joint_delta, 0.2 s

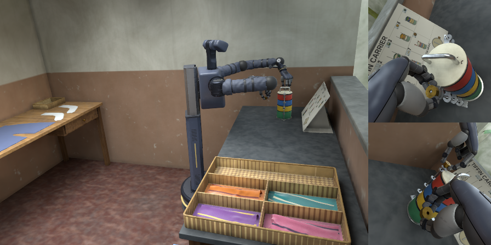R joints 93 11 -98 115 38 -76 89, 470 113 962, 22 11 -97, 87 42 25, 16, tips 15 31 124, 24 62 125, 6 62 125, -10 43 56, -22 42 51. L joints 94 38 -88 66 117 -69 -46, 644 184 1008, -1 0 -100, -34 94 0, 17, tips 15 -29 124, 24 -61 125, 6 -62 125, -10 -42 56, -22 -41 51. Torso joints 652. Base. Camera -105 -2141 1630, -4 94 -34, 100 1 -8

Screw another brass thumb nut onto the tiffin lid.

R499501500500499501500485t502520493i497488496m500492497r500501499l501500501 L492445512391553397319485t501486496i499506498m500506498r500500500l501500501 B500500500
